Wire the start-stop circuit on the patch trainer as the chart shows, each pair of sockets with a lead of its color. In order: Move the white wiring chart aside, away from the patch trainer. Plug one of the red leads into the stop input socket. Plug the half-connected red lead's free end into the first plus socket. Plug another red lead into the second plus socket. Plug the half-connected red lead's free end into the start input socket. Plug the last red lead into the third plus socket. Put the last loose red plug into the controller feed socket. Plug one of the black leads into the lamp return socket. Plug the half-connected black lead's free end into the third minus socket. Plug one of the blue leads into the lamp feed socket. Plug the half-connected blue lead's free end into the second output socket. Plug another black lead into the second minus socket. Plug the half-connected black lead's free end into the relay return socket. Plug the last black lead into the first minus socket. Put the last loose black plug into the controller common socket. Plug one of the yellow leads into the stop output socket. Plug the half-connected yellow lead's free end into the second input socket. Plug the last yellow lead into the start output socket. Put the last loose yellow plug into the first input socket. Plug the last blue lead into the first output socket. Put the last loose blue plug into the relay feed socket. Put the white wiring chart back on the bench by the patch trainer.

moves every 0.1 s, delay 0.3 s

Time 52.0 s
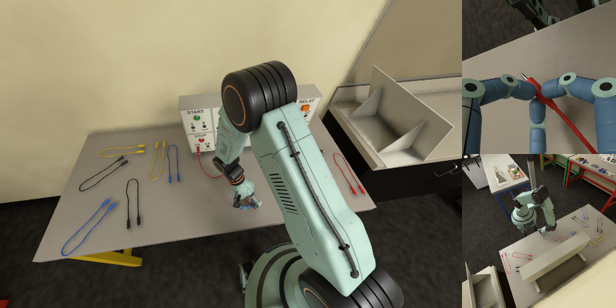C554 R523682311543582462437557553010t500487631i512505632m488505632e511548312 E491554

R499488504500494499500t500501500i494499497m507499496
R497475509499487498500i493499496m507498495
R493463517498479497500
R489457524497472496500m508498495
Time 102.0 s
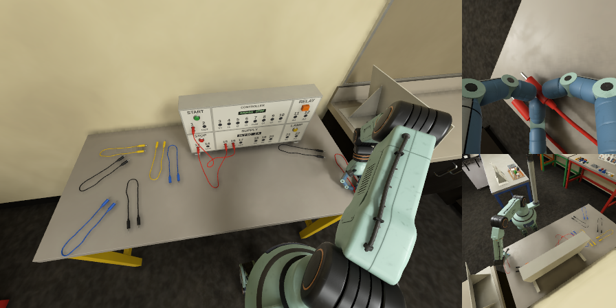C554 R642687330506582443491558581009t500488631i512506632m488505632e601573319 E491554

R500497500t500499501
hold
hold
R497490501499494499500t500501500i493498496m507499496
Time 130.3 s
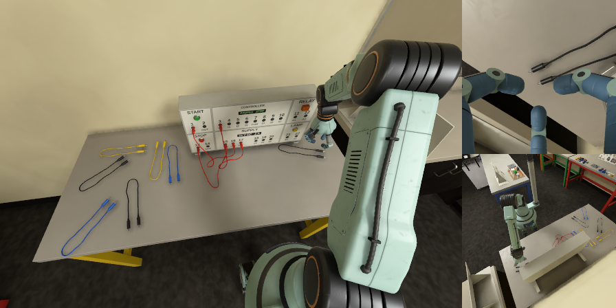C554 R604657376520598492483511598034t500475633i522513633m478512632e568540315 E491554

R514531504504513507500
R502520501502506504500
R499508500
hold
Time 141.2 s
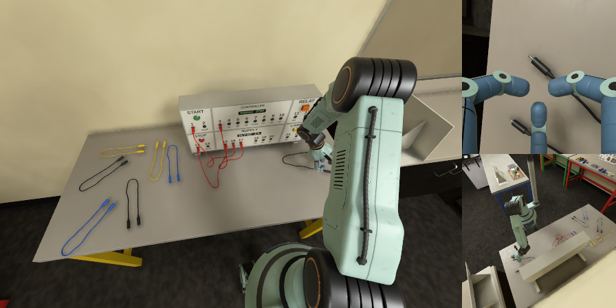C554 R612676358556582487420557518023t500480633i517509633m483509633e565550323 E491554

R508516498501501499500
R505514499
R502511499
R501509500
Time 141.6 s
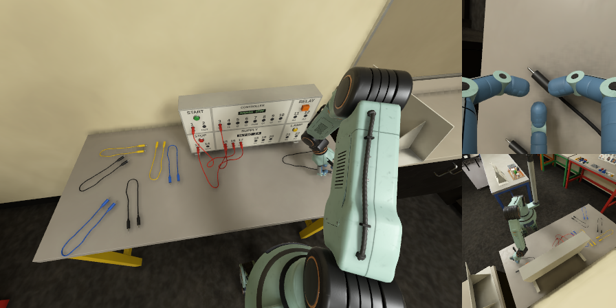C554 R618685356555582486420557519023t500480633i517509633m483509633e570557325 E491554

R500505500
hold
Ri500503501m499503501
hold
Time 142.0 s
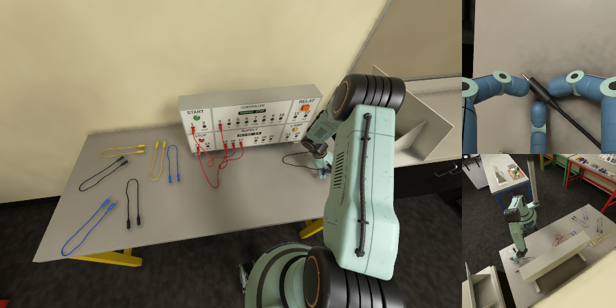C554 R620689356556582486421558520022t500480633i517508632m483509632e572561327 E491554

Ri500504501
R501504500500501500500m499504501
R501504499t500506500i496500501m504500501
hold
Ri496499501m504499501
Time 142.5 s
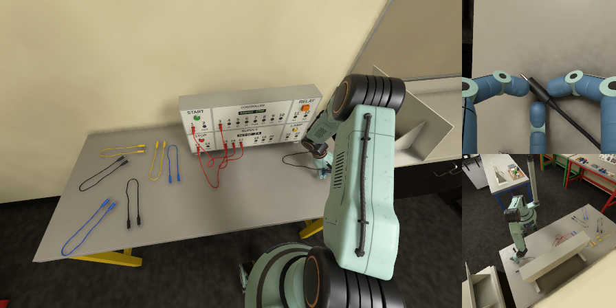C554 R620689356556582487420557520022t500480633i517508632m483508632e572561327 E491554

Rt500504500i495499500m505499500
Rt500499500i495499500m505499500
Rt500499500i495499500m501501500
Rt500500499i499501500m502501499
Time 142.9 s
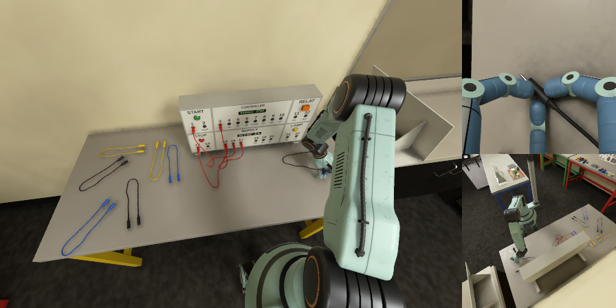C554 R620689356555582486420557521014t500486633i514506633m486507633e572561327 E491554

Rt500503499i497500498m504500498
Rt500504498i496500497m506499497
R501502500
R501500500i495499497
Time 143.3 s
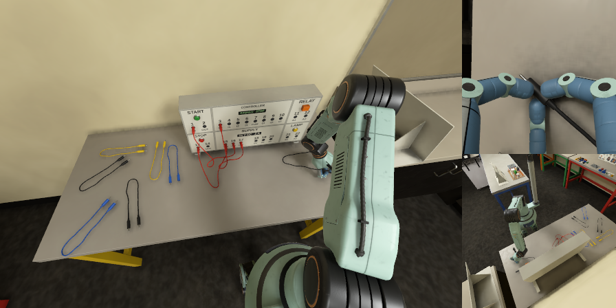C554 R620690356555582486420557521011t500485632i511505633m487505633e572561327 E491554

R501497499
R501494499t500501500
R500491500t500500501i494499496
R499489500
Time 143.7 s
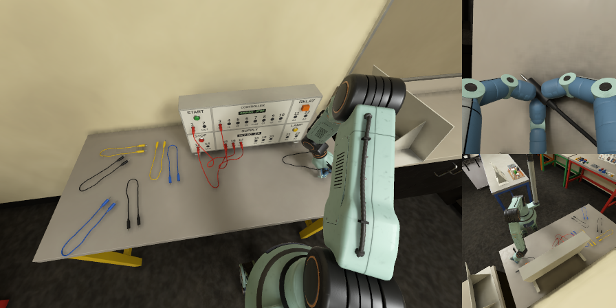C554 R620689356555582486420557520009t500488631i512505633m487506632e572561327 E491554

R500487500
R500487500
R500491500m506499497
hold
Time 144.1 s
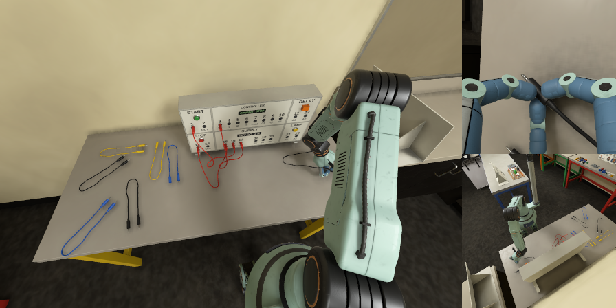C554 R620685356556582486421557520009t500488631i511505632m487506633e571558325 E491554

hold
hold
R500491494500497502500t500501500i493498495m507498496
R501480487499493505500i492498495
R501470476499490507500
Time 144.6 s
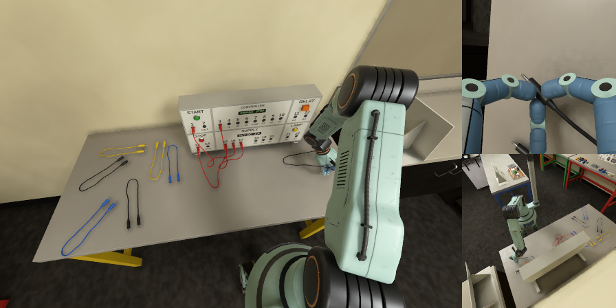C554 R620682356556582486421557520009t500488631i511505632m488506632e571555324 E491554

R501466467500489509500m508498496
R499463459500487510500
R497461454501484510500
R494462453503481510500m508498495
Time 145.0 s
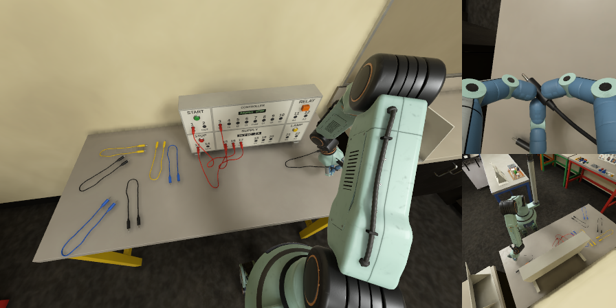C554 R620675350552585491416552512009t500488631i511505632m488506632e572545317 E491554

R490464456505477510500
R485473470507473509500
R482486488508471508500m508499495
R480499508508469507500i492499495
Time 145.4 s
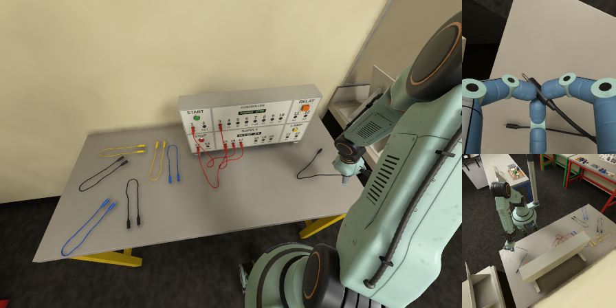C554 R618658332539592504409540493009t500488631i511505632m488505633e572524295 E491554

R480508523509468506500
R478517538510467504500
R478522552511466503500
R479526560512467502500
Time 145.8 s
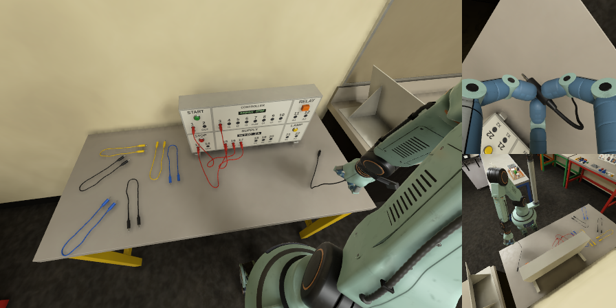C554 R610650327522593529415532458009t500488631i511505632m488506633e571514280 E491554

R480528564513469502500i491499494
R481529566514472501500
R483528563514475499500
R486526558514478498500
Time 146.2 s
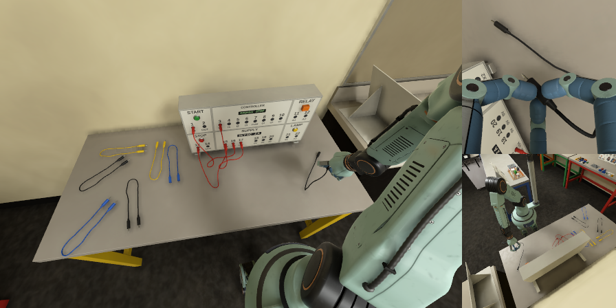C554 R600659347499588548442538428009t500489631i511505632m488506633e579523292 E491554

R488524553514481498500t500499500
R491519543512485499500
R493515533511488499500
R496509519508493499500t500500501
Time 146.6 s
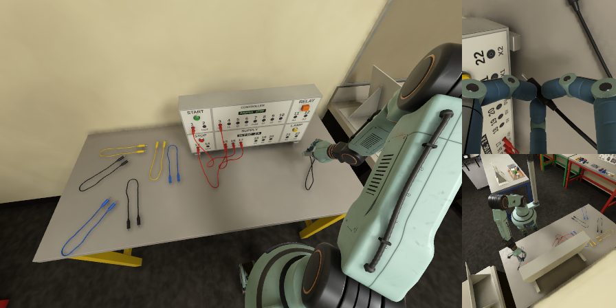C554 R592670374478578559473554420009t500489631i511505632m488506633e585541309 E491554

R499504507
R500501502
hold
hold
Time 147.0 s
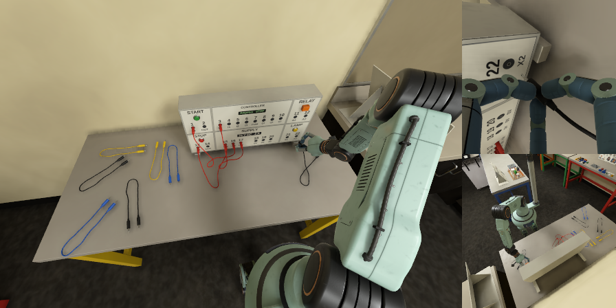C554 R589676388468569565489565425009t500488631i511505632m488506633e588554317 E491554

hold
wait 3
R499498505497500499500
R497496510495500499500
R496496511
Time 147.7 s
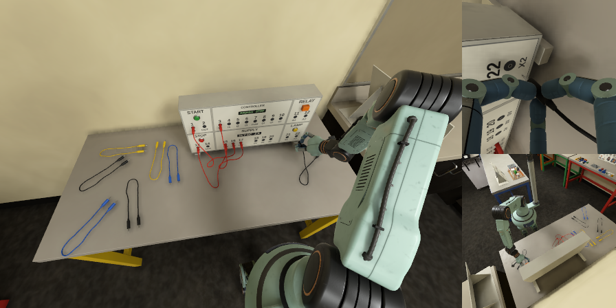C554 R589676389468568566489566426009t500488632i511505632m488506633e588554317 E491554

R498498509
R499499506499500500500
R499500505
R499500505
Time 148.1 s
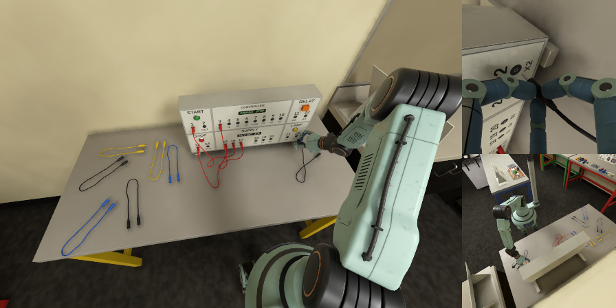C554 R588675392469571563489563423009t500488632i511505632m488506633e586554318 E491554

R499500504501500500500
R498500503507502501500
R498501502512503502500
R500501501514504502500
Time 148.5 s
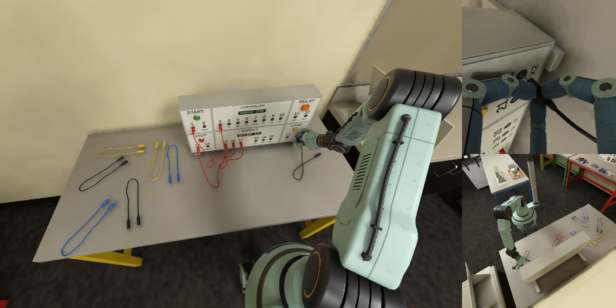C554 R588675394469572562489562422009t500488632i511505632m488506633e585554319 E491554

R501500501515505502500t500502498i493496496m507497496
R500500502516505503500
R500500502515504503500t500502498
R500500502509502501500i493497496
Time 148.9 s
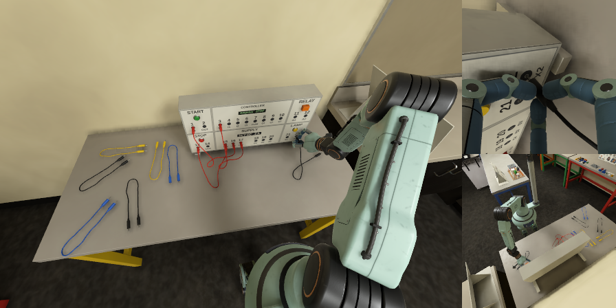C554 R587675395470562573485572432010t500488632i511507632m488506632e586557320 E491554

R500500502504501500500
hold
hold
hold
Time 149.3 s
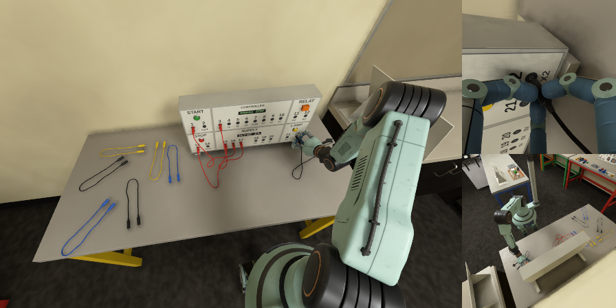C554 R587674396473546585480583448008t500490630i512505632m488506632e589562321 E491554

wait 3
R499501504t500503497i489495492m511495492
R498501507t500507495i483492487m517492487
R498500508t500508495i482492486m518491486
Rt500504497i487494490m514494490
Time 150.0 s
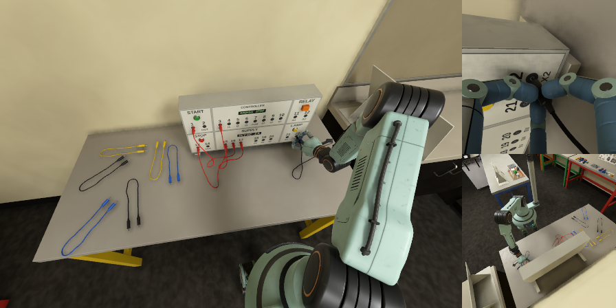C554 R588674396474545585479584449008t500490630i512505632m488506632e589563322 E491554

R499500501t500496502i495499497m505498497
R500500500t500491504i502503500m498502500
R500500498t500491505i503504501m497503501
R500502492t500494503i503505501
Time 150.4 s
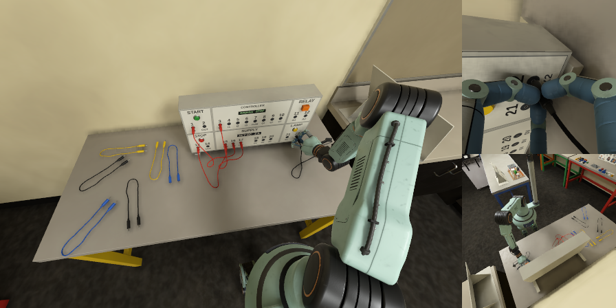C554 R587674397474545585479584449007t500492628i512505632m488506632e588563322 E491554

R501504486t500504501i500502501m499501501
R500504488i500501500
R499504494t500506500i500499500
hold
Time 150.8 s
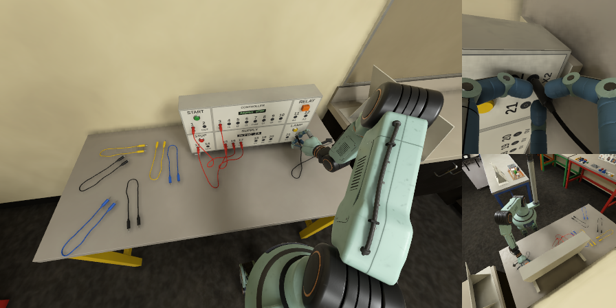C554 R588675396474545585479584449017t500483633i514508632m486508632e589563321 E491554

Rt500503497i495497497m505497497
R500501501t500504497i495497497
R500500502
R499499505t500503498m502499499
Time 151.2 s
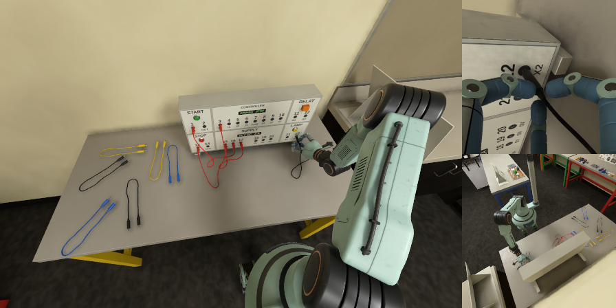C554 R588676393474545585479584449015t500487634i514508633m485508633e590564321 E491554

R499498508t500503498m502499499
R499498509i499499500
R500498510t500501501i498499500
R500498510
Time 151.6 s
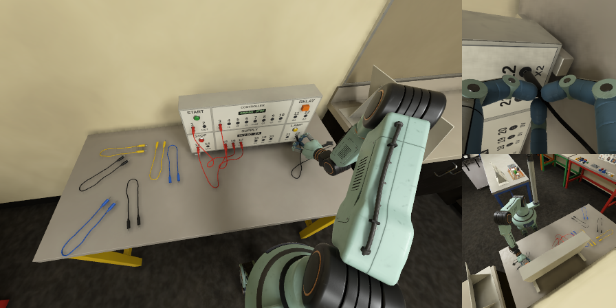C554 R588675394474545585479584449006t500490631i510506630m489506630e590563321 E491554

R499498510t500500501
R498499509
R497501507t500501499
R499501504i498498500
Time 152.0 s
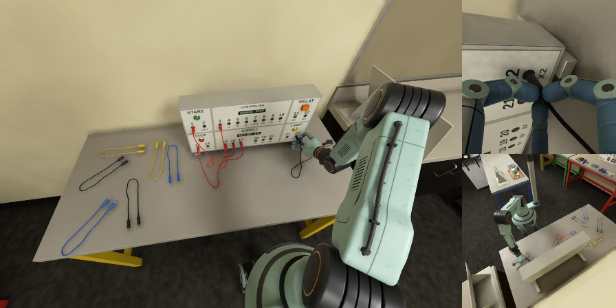C554 R588675395474546585479583449007t500491631i510507630m489508629e589563322 E491554

R500501502
hold
hold
R499501502m502499500
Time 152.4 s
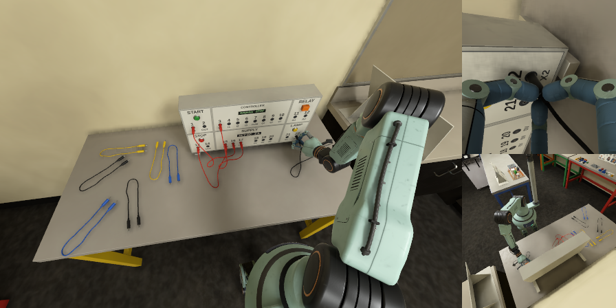C554 R587674396474545585479583449007t500491631i511507630m489507630e589563322 E491554

R500501501t500501500i499500500m501500500
Rt500499500i501501500m499501500
R500500500t500497500i503502500m497502500
R500500498t500494500i505503500m495503500
R501498496t500491500i505502501m494503501
R502497494t500493501i504502502m497502502
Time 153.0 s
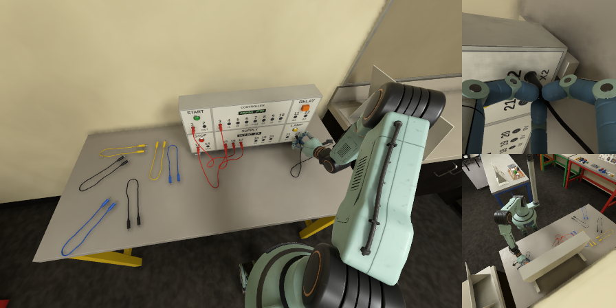C554 R588674395474545585479584449007t500491631i510506631m489506630e589563321 E491554

R503495492t500495501
R504492489
R506489487m500500501
R508488483498502500500
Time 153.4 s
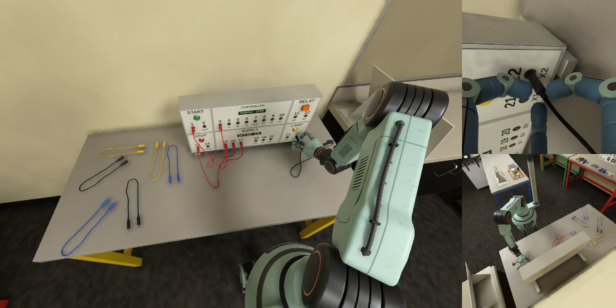C554 R588674393474545585479584449020t500482632i515509631m484509631e590562321 E491554

R512487480495505499500i501500500
R523484477491511498500
R535481475487517496500
R549482481483523495500
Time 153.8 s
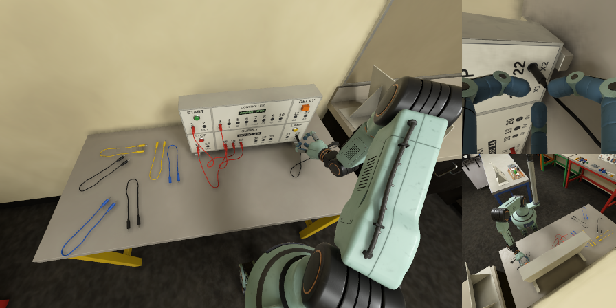C554 R591670387475546585479583449023t500480632i516510632m483510632e591557317 E491554

R558486489481525495500
R557487493483522495500
R549488494487516496500
R538491494492511497500
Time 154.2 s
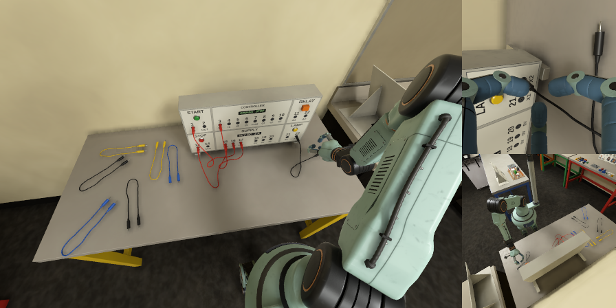C554 R606663378497562579469574441023t500480632i517510632m483510633e589542308 E491554

R527493496495507498500
R514496498
hold
hold
